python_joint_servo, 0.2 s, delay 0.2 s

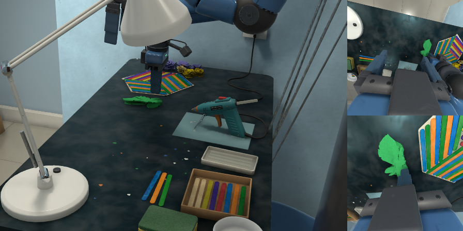R joints -24 14 69 0 -82 23, 475 -38 45, 1 1 -100, 2 -100 -1, 0. L joints -9 16 104 0 -113 9, 530 145 256, 11 -2 -99, 0 -100 2, 94. Torso joints 746. Camera 197 1105 534, 17 -88 -44, -97 -22 6
right.servo_j([-0.420, 0.238, 1.202, 0.005, -1.432, 0.402])
right.gripper.move(0.000)
left.servo_j([-0.154, 0.278, 1.815, 0.002, -1.976, 0.152])
left.gripper.move(0.094)
torso.move(0.746)

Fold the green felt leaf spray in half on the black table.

right.servo_j([-0.420, 0.236, 1.209, 0.005, -1.440, 0.402])
